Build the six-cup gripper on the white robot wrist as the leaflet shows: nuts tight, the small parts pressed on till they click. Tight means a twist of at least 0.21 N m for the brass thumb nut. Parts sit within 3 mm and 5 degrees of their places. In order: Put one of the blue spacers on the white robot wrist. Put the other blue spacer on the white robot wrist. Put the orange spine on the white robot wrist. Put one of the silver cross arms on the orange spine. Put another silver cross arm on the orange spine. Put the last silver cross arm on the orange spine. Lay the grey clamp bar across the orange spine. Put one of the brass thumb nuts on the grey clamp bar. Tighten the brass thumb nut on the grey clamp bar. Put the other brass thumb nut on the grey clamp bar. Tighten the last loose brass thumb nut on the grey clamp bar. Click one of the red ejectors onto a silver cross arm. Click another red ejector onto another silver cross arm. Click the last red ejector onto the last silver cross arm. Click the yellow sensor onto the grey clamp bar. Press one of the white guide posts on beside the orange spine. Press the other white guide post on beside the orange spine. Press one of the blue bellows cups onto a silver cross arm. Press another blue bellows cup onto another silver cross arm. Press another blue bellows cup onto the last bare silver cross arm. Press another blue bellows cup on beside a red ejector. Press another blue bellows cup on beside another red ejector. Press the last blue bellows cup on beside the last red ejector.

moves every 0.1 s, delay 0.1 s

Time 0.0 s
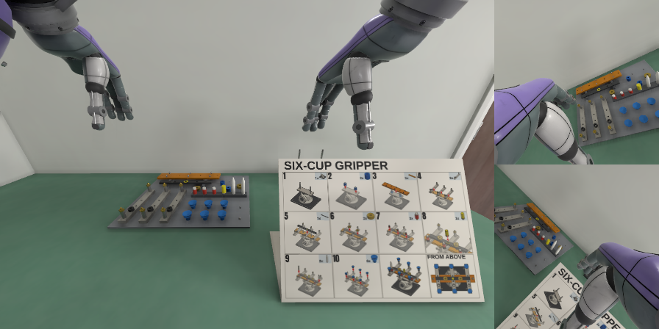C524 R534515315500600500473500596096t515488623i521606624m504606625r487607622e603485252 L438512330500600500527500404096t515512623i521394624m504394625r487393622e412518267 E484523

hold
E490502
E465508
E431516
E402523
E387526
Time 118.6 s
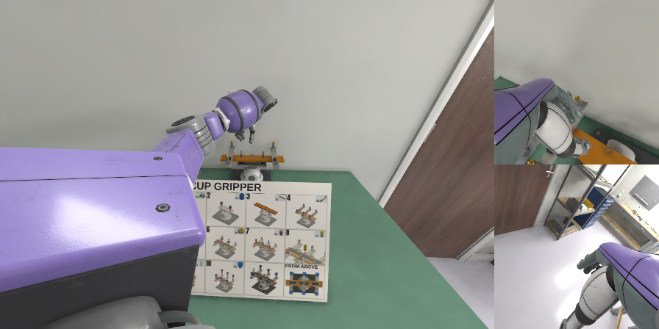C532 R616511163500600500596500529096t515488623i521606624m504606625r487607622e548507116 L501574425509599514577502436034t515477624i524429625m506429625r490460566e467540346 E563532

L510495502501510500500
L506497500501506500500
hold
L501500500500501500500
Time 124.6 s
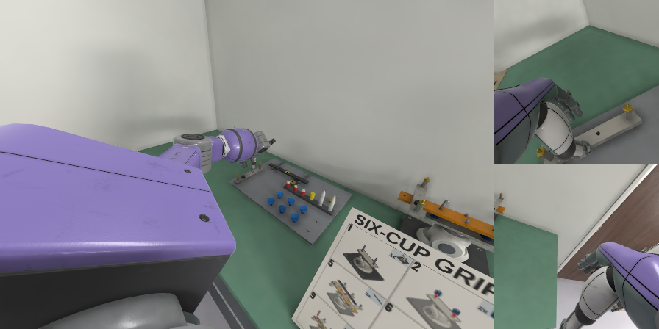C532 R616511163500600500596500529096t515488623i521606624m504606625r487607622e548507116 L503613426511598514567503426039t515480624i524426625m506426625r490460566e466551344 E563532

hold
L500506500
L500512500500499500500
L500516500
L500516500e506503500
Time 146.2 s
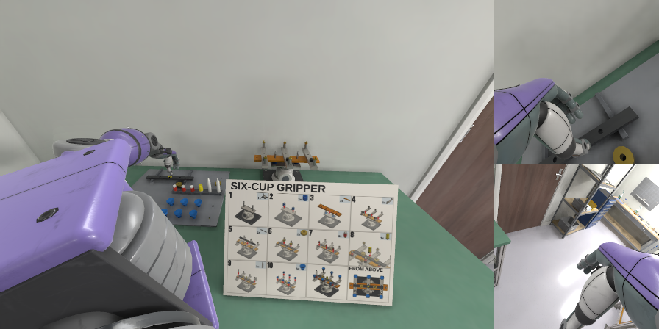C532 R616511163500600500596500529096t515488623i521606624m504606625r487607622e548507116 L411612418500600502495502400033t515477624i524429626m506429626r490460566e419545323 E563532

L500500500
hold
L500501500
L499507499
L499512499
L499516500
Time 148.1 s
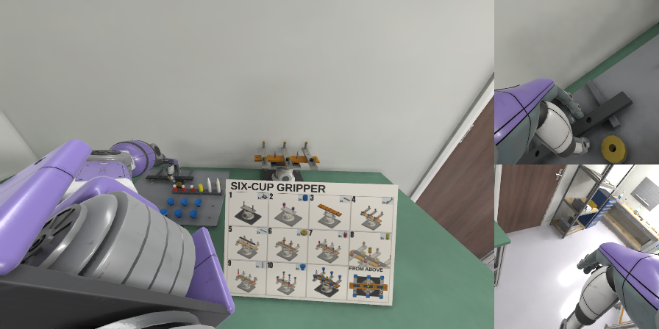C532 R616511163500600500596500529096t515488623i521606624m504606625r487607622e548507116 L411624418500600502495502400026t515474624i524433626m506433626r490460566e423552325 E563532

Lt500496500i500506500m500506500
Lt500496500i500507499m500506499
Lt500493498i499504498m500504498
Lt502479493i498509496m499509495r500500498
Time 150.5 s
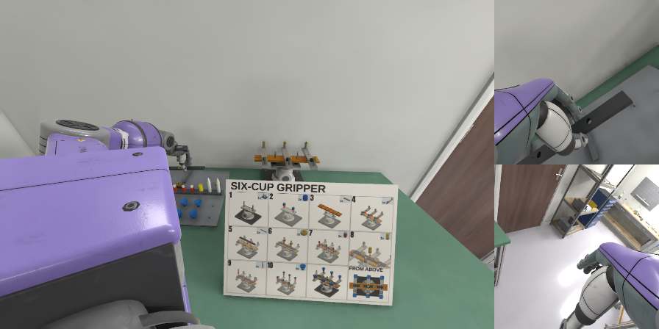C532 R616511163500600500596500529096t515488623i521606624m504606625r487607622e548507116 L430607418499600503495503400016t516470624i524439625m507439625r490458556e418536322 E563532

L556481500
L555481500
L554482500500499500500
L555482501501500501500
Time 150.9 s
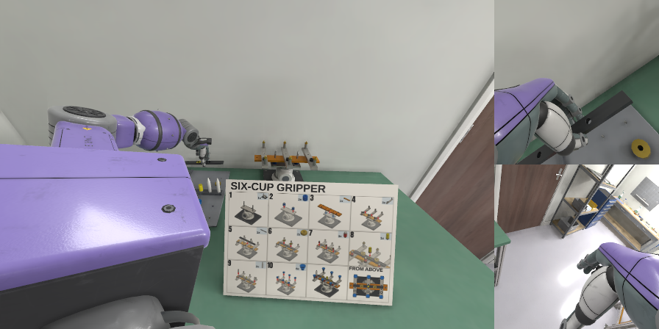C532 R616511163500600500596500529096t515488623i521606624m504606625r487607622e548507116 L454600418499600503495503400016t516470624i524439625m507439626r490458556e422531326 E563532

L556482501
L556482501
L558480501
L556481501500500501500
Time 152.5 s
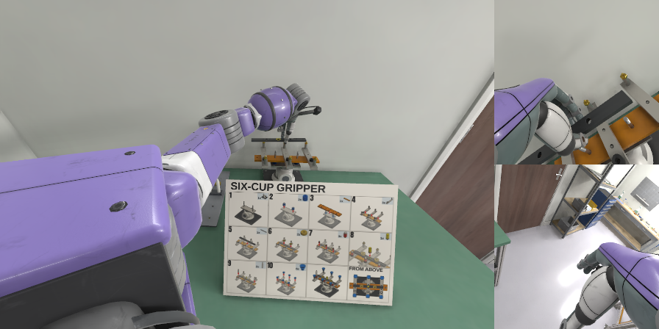C532 R616511163500600500596500529096t515488623i521606624m504606625r487607622e548507116 L546573420495600505495505400016t516470624i524439625m507439626r490458556e486537345 E563532

L523520500
L509523500
L502519500
L500511500
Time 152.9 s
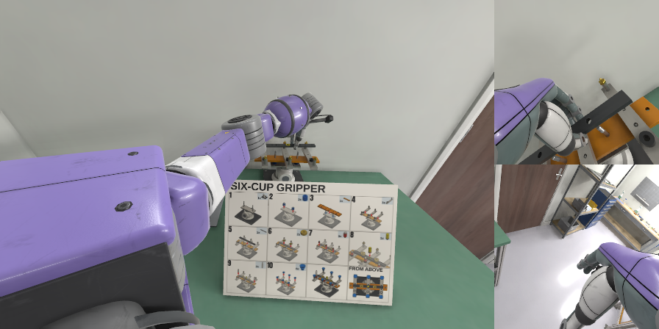C532 R616511163500600500596500529096t515488623i521606624m504606625r487607622e548507116 L555580420495600506495505400016t516470624i524439625m507439626r490458556e499539342 E563532

L500506500
L500503500
hold
hold
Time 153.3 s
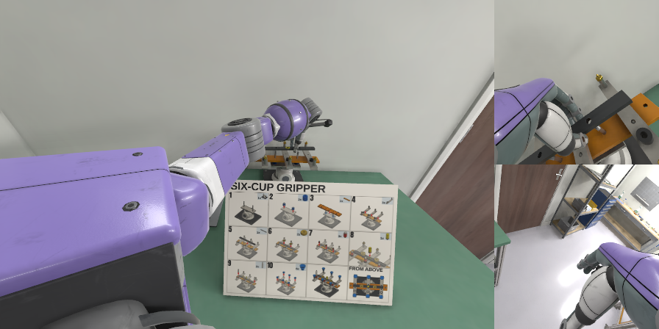C532 R616511163500600500596500529096t515488623i521606624m504606625r487607622e547507116 L555583420495600506495506400016t516470624i524439625m507439626r490458556e499540342 E563532

L500500500
hold
L500501500500499501500
L500503501
L501505502
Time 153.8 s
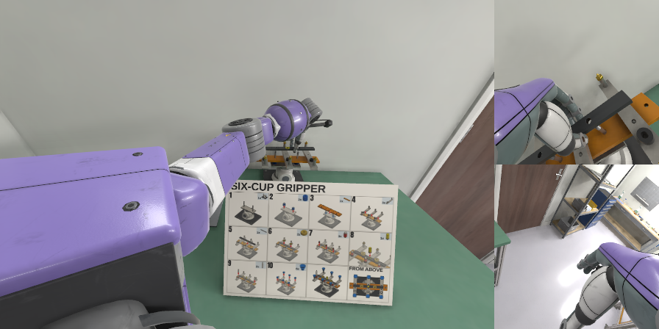C532 R616511163500600500596500529096t515488623i521606624m504606625r487607622e548507116 L555583420494600506496506400016t516470624i524439625m507439626r490458556e499541342 E563532

L501506501
L500506500
L500505500
L500504501
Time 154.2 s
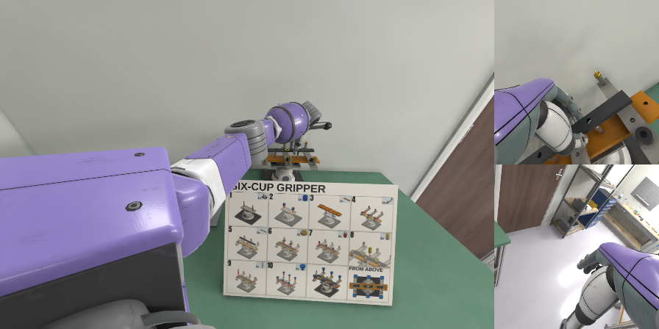C532 R616511163500600500596500529096t515488623i521606624m504606625r487607622e548507116 L555586420494600506496506400016t516470624i524439625m507439626r490458556e500541341 E563532

L501503500
hold
hold
hold
L500502500
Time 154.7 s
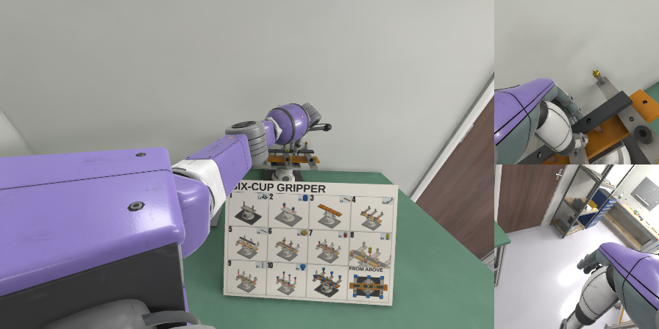C532 R616511163500600500596500529096t515488623i521606624m504606625r487607622e548507116 L555587420494600506496506400016t516470624i524439625m507439626r490458556e501542341 E563532

L499505499
L499507499
L499507500
L501507500
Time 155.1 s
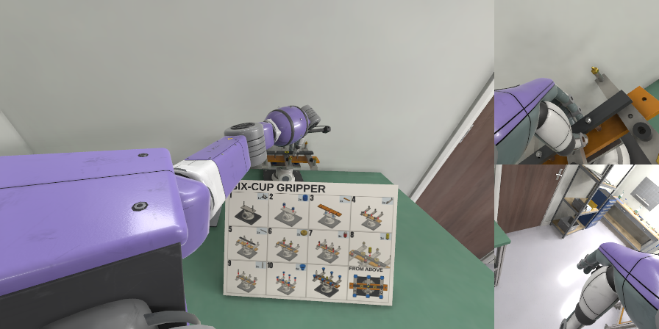C532 R616511163500600500596500529096t515488623i521606624m504606625r487607622e548507116 L555589420494600506496506400016t516470624i524439625m507439626r490458556e500543341 E563532

L501506500
hold
hold
hold
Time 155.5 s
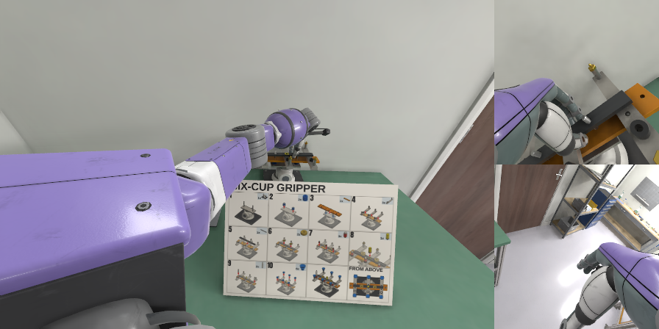C532 R616511163500600500596500529096t515488623i521606624m504606625r487607622e548507116 L555591420494600506496506400016t516470624i524439625m507439626r490458556e501544341 E563532

L500502500
L499504500
hold
hold
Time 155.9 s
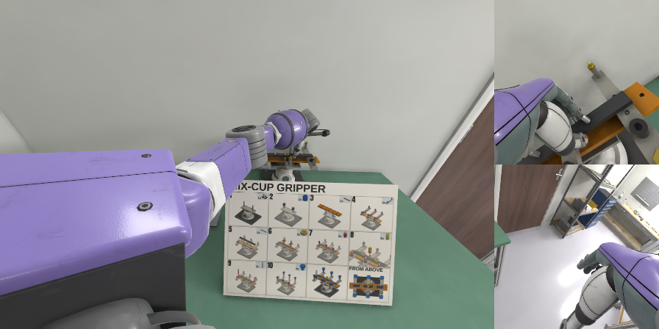C532 R616511163500600500596500529096t515488623i521606624m504606625r487607622e548507116 L555592420495600506496506400016t516470624i524439625m507439626r490458556e501544341 E563532

L500501500t502475491i498513496m499514494r500499500
Lt500491498i499505499m500505498r500499500
Lt500501500i500499500m500499500r500501500
Lt500501500m500499500r500501500
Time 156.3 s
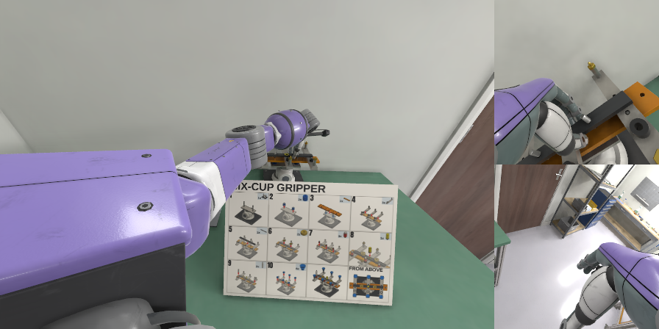C532 R616511163500600500596500529096t515488623i521606624m504606625r487607622e548507116 L555592420494600506496506400017t515471624i524438626m507438626r490457556e501544341 E563532

Lt500501500i500498500m500498500
Lt500502500i500498500m500498500
Lt500505500i500494500m500494500r500500502
Lt500507500i500493500m500493500r500501505
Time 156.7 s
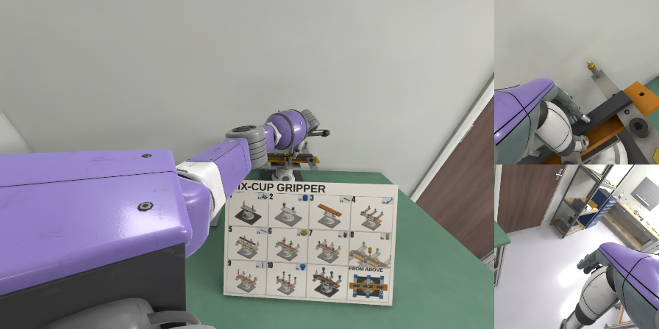C532 R616511163500600500596500529096t515488623i521606624m504606625r487607622e548507116 L555592420494600506496506400023t515473624i524436626m507435626r490458556e501544341 E563532

Lt500504500m500494499r500501505
Lr500501506
L500498500r500501505
L500488501
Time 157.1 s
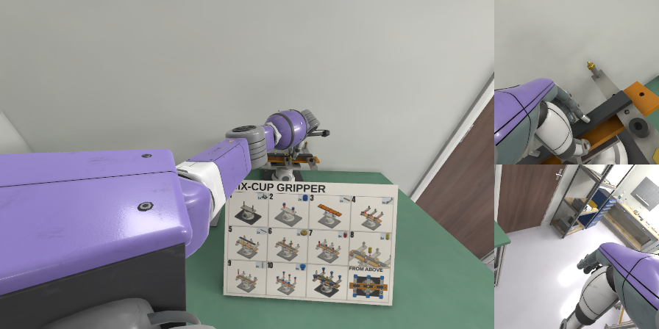C532 R616511163500600500596500529096t515488623i521606624m504606625r487607622e548507116 L555592420494600506496506400034t515478624i524429626m507428625r490459563e501544341 E563532

L499476501r500500502
L491466499500503500500e482483507
L479464497499507500500
L462474495498511500500
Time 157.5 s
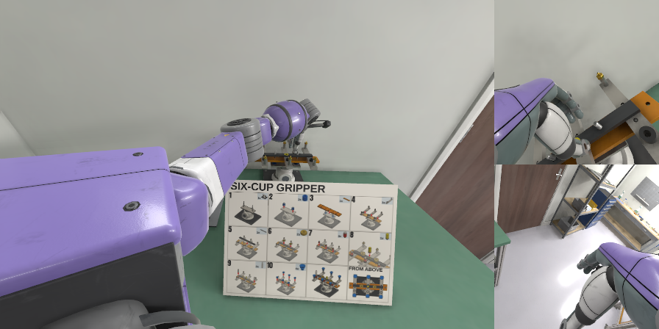C532 R616511163500600500596500529096t515488623i521606624m504606625r487607622e547507116 L552582420494600506493506400035t515478624i524429626m507428625r490460566e498541342 E563532

L451487493498514500500
L446500492498516500500
L446507491498517499500
L448513492498516499500
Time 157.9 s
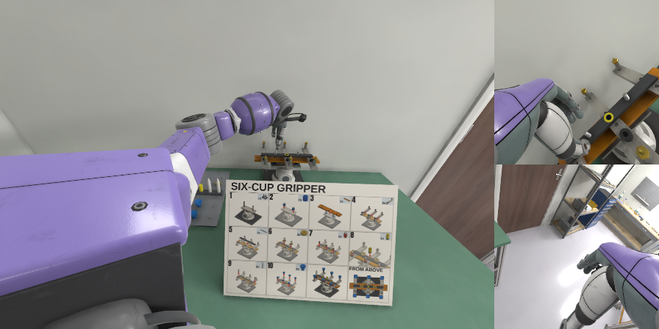C532 R616511163500600500596500529096t515488623i521606624m504606625r487607622e548507116 L533578417496600505473504404035t515478624i524429626m507428625r490460566e472539346 E563532

L447516493498516499500
L446516493498516499500
L446515492498516499500
L447515492498516499500e458490482
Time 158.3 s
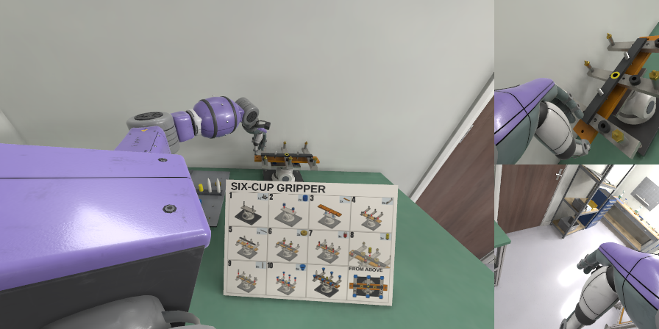C532 R616511163500600500596500529096t515488623i521606624m504606625r487607622e548507116 L511584414498600505452503412035t515478624i524429626m507428625r490460566e447537341 E563532

L446516492498516499500e463492480
L446517492498516499500e469494482
L446518493499516499500e474496483
L449520494499515499500e480501486
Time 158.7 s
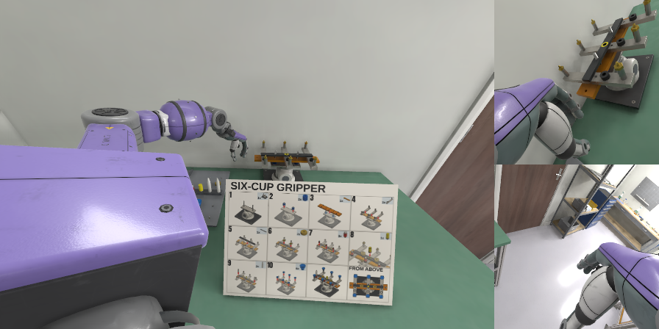C532 R616511163500600500596500529096t515488623i521606624m504606625r487607622e548507116 L489590411500600503433502426035t515478624i524429626m507428625r490460566e431533333 E563532

L451524494499514499500
L458528494499513499500
L466531495499511499500
L478530497500507500500
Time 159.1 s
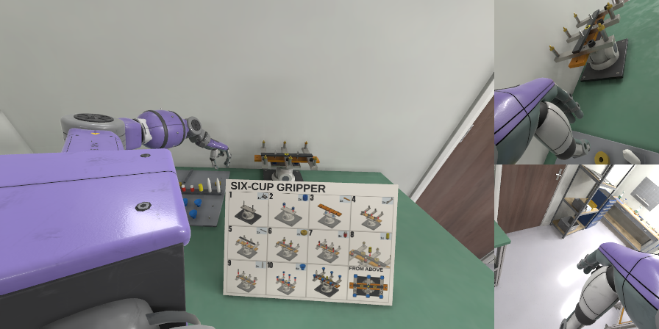C532 R616511163500600500596500529096t515488623i521606624m504606625r487607622e548507116 L470600408502600502420502440035t515478624i524429626m507428625r490460566e424534328 E563532

L486528498500505500500
L494524498
L498517499
L499510500
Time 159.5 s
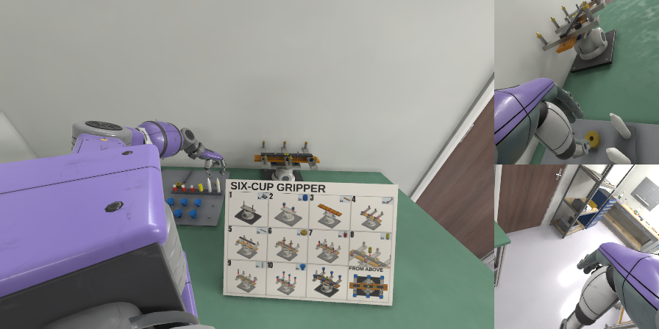C532 R616511163500600500596500529096t515488623i521606624m504606625r487607622e547507116 L465611407502600501417503445035t515478624i524429626m507428625r490460566e425538329 E563532

L500504500
hold
hold
L500505500t500503500i500497499m500497500
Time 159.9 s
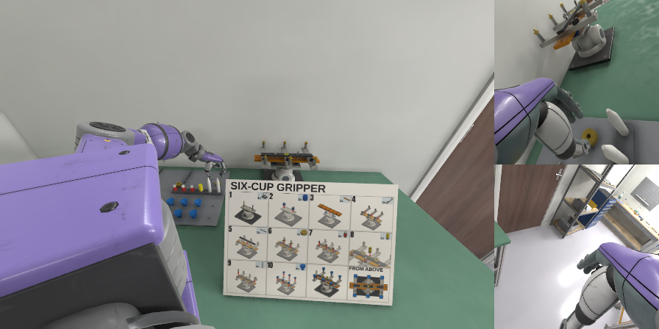C532 R616511163500600500596500529096t515488623i521606624m504606625r487607622e547507116 L465613407502600501417502445035t515478624i524429626m507428625r490460566e426539329 E563532

L500512500t500505500i500494499m500495500
L500516501i500495500
L499516501
L500515501
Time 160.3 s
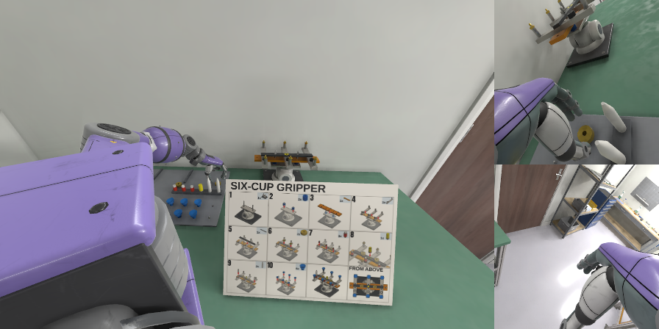C532 R616511163500600500596500529096t515488623i521606624m504606625r487607622e547507116 L465618407502600501417502445044t515482624i524424625m507424625r490460566e427540330 E563532

L500513501
L500510500
L500507500
L500504500
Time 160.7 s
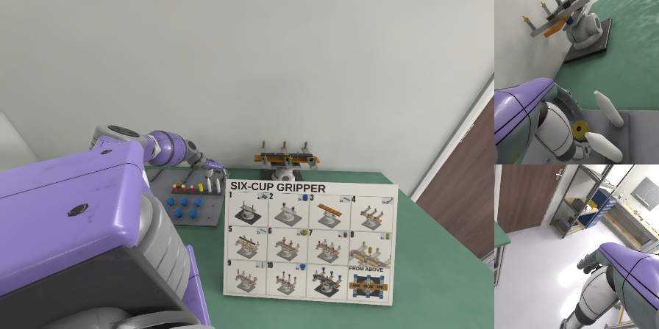C532 R616511163500600500596500529096t515488623i521606624m504606625r487607622e547507116 L465623407502600501417502445045t515483624i524423625m507423625r490460566e429542332 E563532

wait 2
Lt500497500i500503500m500502500
L500501500t500495500i500505500m500505500
L501502500t500495500i500505500
Lt500496500i500505500m500505500
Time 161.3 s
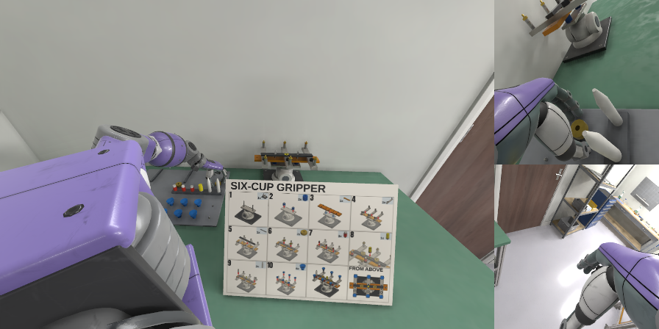C532 R616511163500600500596500529096t515488623i521606624m504606625r487607622e547507116 L465624407502600501417502445040t515480624i524426625m507425625r490460566e430542332 E563532

Lt500497500i500505500m500505500
Lt500497500i500505500m500505500
Lt500497500i500505500m500505500
Lt500496500i500505500m500505500
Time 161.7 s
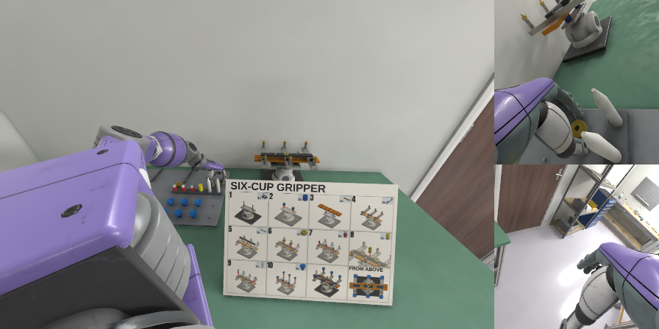C532 R616511163500600500596500529096t515488623i521606624m504606625r487607622e547507116 L465624408502600501417502445029t515476624i524433625m507432625r490460566e430542332 E563532

Lt500496500i500506500m500505500
Lt500499500i500506500m499500500
L499499499i499501500m499501500
L499495499t500490498i499503498m500505498r500500499
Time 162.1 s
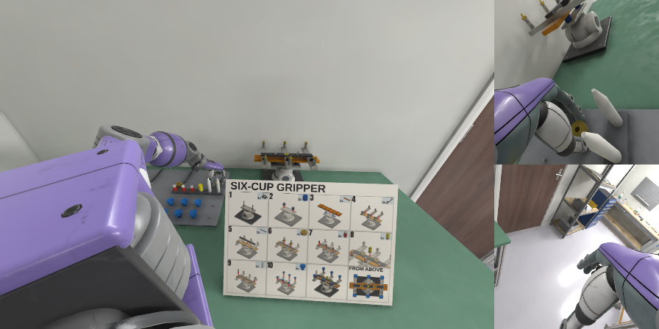C532 R616511163500600500596500529096t515488623i521606624m504606625r487607622e547507116 L466624408502600501417502445023t515474625i524438626m507436626r490460566e430542332 E563532

L500490500t501482495i498507497m500508497r500500497
L500484500t501484496
L500481500t501485496i499508498m499508497r500500497
L499483500t501485496r500500497
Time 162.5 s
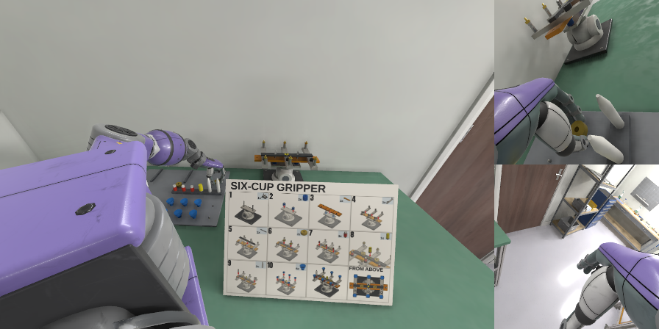C532 R616511163500600500596500529096t515488623i521606624m504606625r487607622e547507116 L465620407502600501417502445020t515472624i523438625m506436625r490459563e428541331 E563532

L500487500t501484496
L500493500m500508497r500500497
L500497500t501483495
Li498508497m500509497r500499497
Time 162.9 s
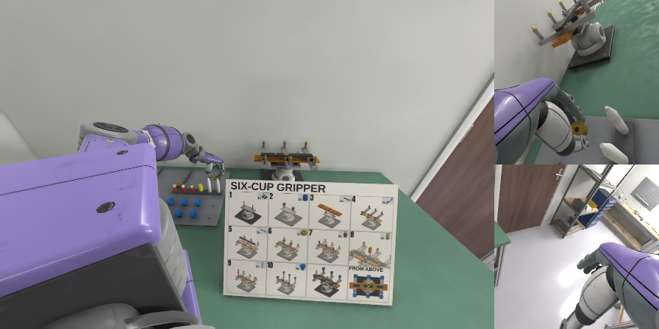C532 R616511163500600500596500529096t515488623i521606624m504606625r487607622e547507116 L465615407502600501417502445020t515472624i524439625m506436625r490459560e426539330 E563532

hold
L501499500500499500500t501482494r500499498
L506496501500496500500i499509497m500510496r500499499
L513491502500491500500t501481494
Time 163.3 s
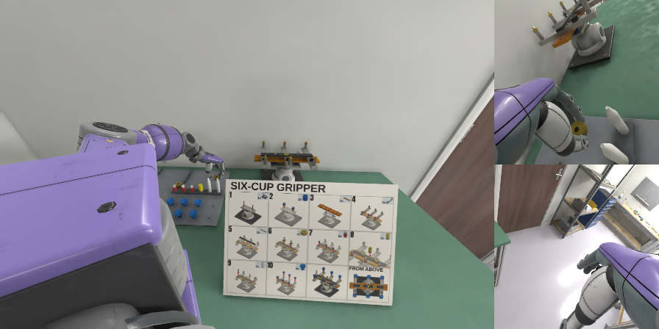C532 R616511163500600500596500529096t515488623i521606624m504606625r487607622e547507116 L465614407502600501417502444020t515472624i523439625m506436626r490458557e426539330 E563532

L519486504500487500500r500499499
L523484505500484500500t502480494i498510497
L526482506500482500500t502479494m499511496
L528481506500481499500
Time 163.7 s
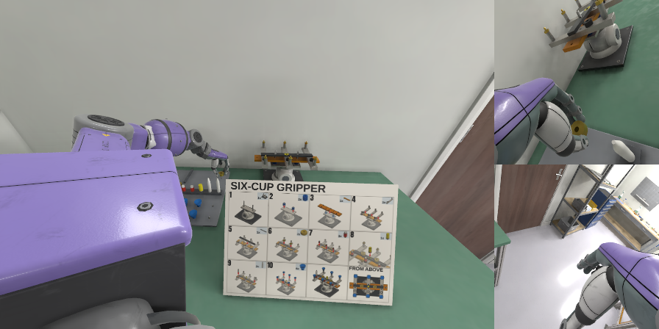C532 R616511163500600500596500529096t515488623i521606624m504606625r487607622e548507116 L472609409502600501428502431019t515472624i524439625m506436626r490457556e426535330 E563532

L528480506500480499500m499511495
L528480507500480499500e509496506
L528480508500480499500
L528479508500480499500
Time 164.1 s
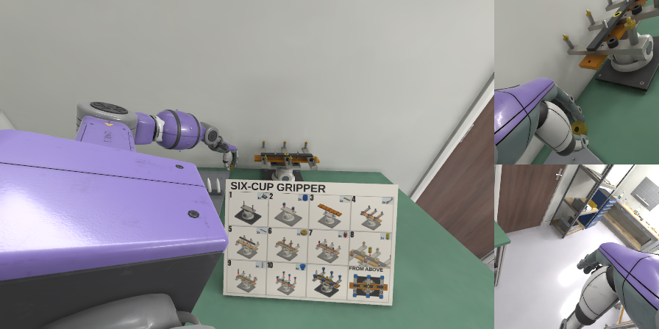C532 R616511163500600500596500529096t515488623i521606624m504606625r487607622e547507116 L484601411502600502449502414019t516472624i524439625m505437625r490457555e430530332 E563532

L528479507500479500500
L527479507500479500500
L526479507500480499500
L526479507500480499500
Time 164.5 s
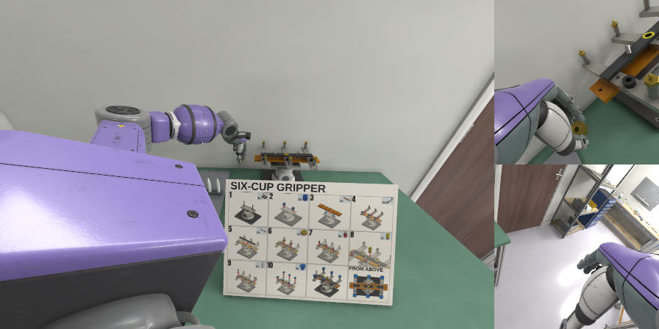C532 R616511163500600500596500529096t515488623i521606624m504606625r487607622e547507116 L495593414502600502476502403019t516472624i524439625m505437625r490457555e436533336 E563532

L527479507500480500500t500479493
L528480506500480500500
L529480506500480500500
L529481507500480500500
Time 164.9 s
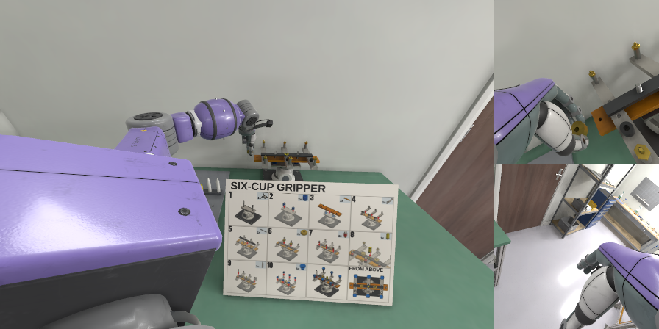C532 R616511163500600500596500529096t515488623i521606624m504606625r487607622e547507116 L506584417503600502505502400019t515472624i524439625m505437625r490457555e448538342 E563532

L527482506500482500500
L525484506500483500500e545499506
L521485505500485500500
L518487504501488500500
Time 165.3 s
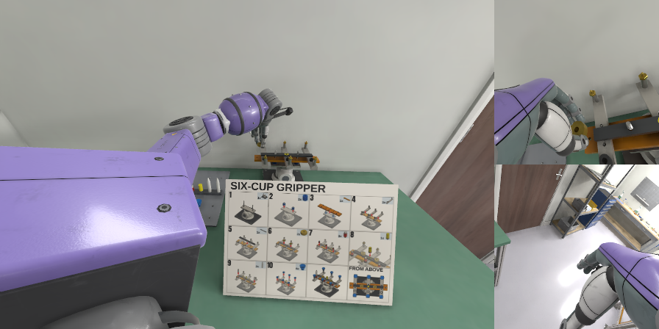C532 R616511163500600500596500529096t515488623i521606624m504606625r487607622e547507116 L517577420503600502532502405019t515472624i524439625m505437625r490457555e467540346 E563532

L513491502501491500500
L509493502501493500500
L504497501500496500500
L502499500
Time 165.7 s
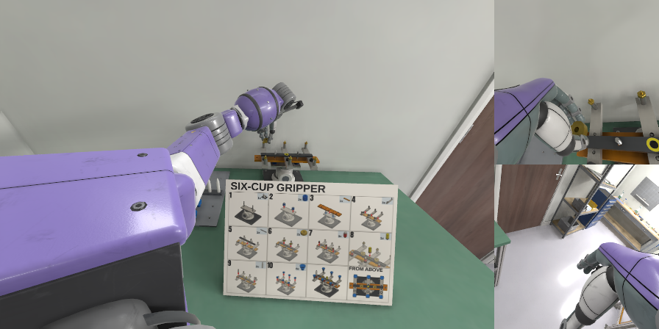C532 R616511163500600500596500529096t515488623i521606624m504606625r487607622e547507116 L523572421502600503545502411019t515472624i524439625m505437625r490457555e479539346 E563532

L500500500
hold
B501499500
B508496500
B520489500
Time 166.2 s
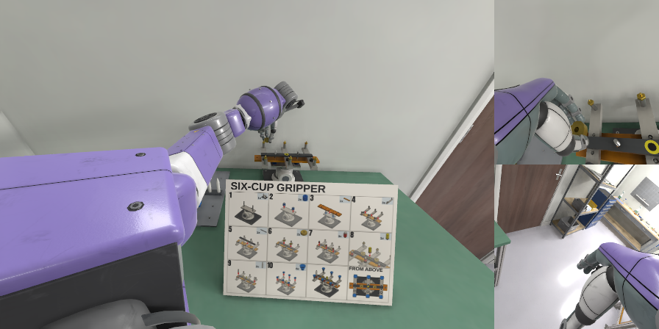C532 R616511163500600500596500529096t515488623i521606624m504606625r487607622e548507116 L524572421503600503546502411019t515472624i524439625m505437625r490457555e480539346 E563532

B533481500
B544475500
B550472500
B549472500
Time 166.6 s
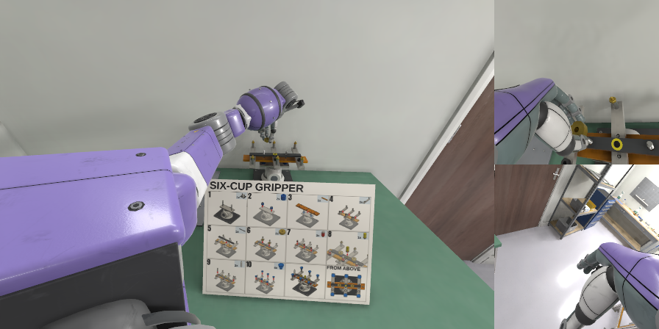C532 R616511163500600500596500529096t515488623i521606624m504606625r487607622e544507116 L524572421503600503546502411019t515472624i524439625m505437625r490457555e477539346 E563532

B545474500
B535480500
B522487500
hold
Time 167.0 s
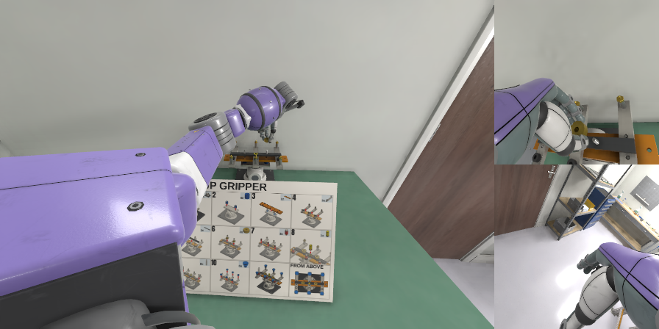C532 R616512163500600500596500529096t515488623i521606624m504606625r487607622e545507116 L523572421502600503546502411019t515472624i524439625m505437625r490457555e477539346 E563532

hold
hold
hold
hold
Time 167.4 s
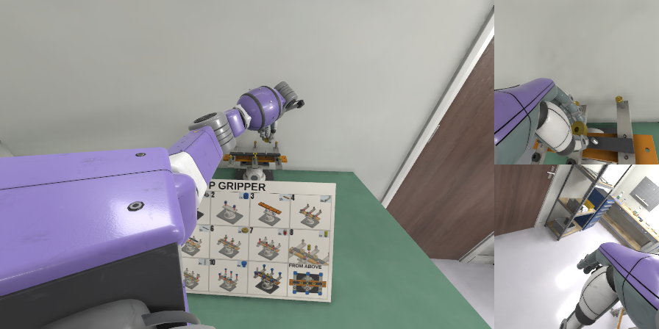C532 R616511163500600500596500529096t515488623i521606624m504606625r487607622e548507116 L524572421503600503546502411019t515472624i524439625m505437625r490457555e480539346 E563532

hold
hold
hold
hold
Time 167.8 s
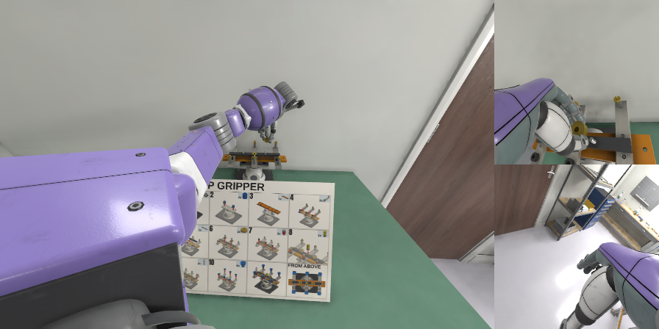C532 R616511163500600500596500529096t515488623i521606624m504606625r487607622e548507116 L524572421503600503546502411019t515472624i524439625m505437625r490457555e480539346 E563532

hold
L500504501501503500500
L499509502501506500500t499479493
L498515501501507500500
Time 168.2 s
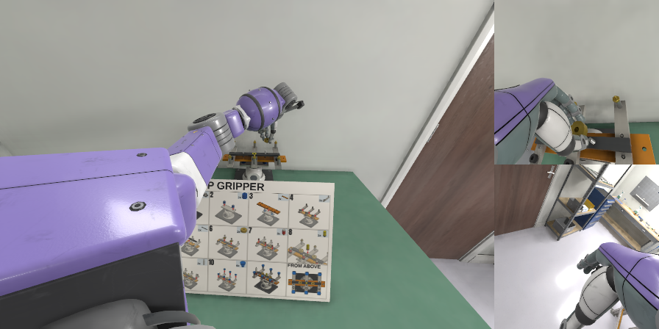C532 R616511163500600500596500529096t515488623i521606624m504606625r487607622e547507116 L524573422503600504544503410019t515472624i524439625m505437625r490457555e479539346 E563532

L499518500501505500500
L499516500
L500511501
L501506500t502480494
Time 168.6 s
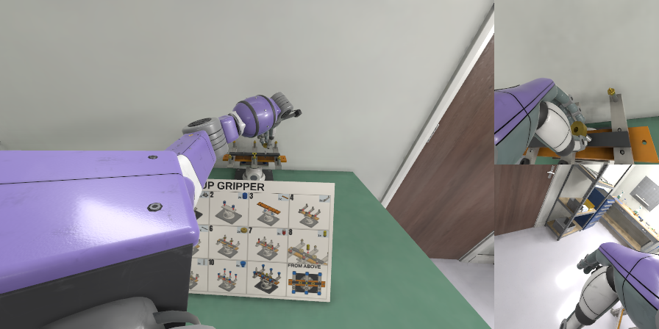C532 R616511163500600500596500529096t515488623i521606624m504606625r487607622e548507116 L523580422503600505539504408019t513471624i524439625m505436625r490457555e475542346 E563532

L501503500
hold
hold
hold
L500502500
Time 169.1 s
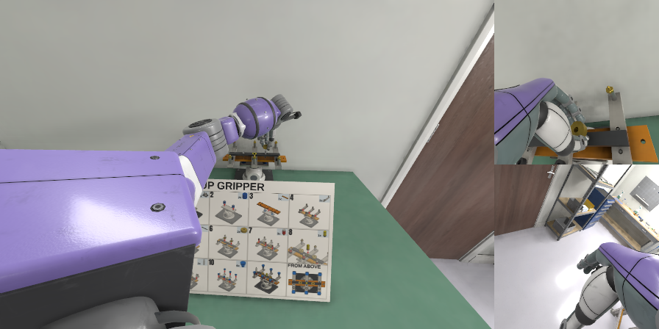C532 R616511163500600500596500529096t515488623i521606624m504606625r487607622e548507116 L523581422503600505539504408019t513472624i524439625m505436625r490457555e475542346 E563532

L499503500t503479493
L499505500
L500505500
L500505499
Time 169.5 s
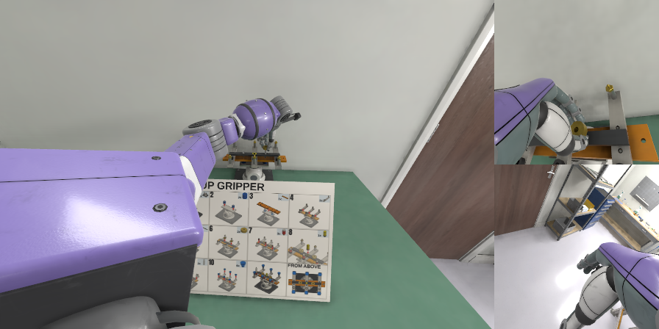C532 R616511163500600500596500529096t515488623i521606624m504606625r487607622e548507116 L523583422503600505539504408019t514472624i524439625m505436625r490457555e475543346 E563532

L500504499
L500503500
L501503501
L501502500
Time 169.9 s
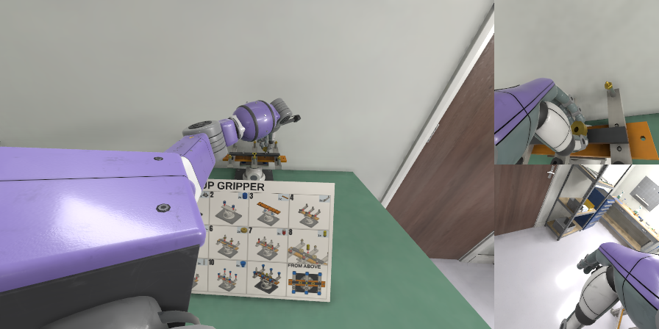C532 R616511163500600500596500529096t515488623i521606624m504606625r487607622e548507116 L523584422503600505539504408019t515471624i524439625m505436625r490457555e475543346 E563532

hold
L500500500
hold
hold
